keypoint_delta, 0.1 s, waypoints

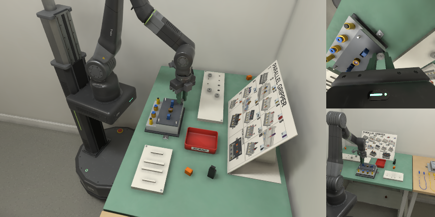R 83 696 811, 0 100 0, 80 0 60, 22. Base. Camera 774, 0 68 73, 100 1 0

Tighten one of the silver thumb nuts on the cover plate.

R500500500511499528484499475 B500500500
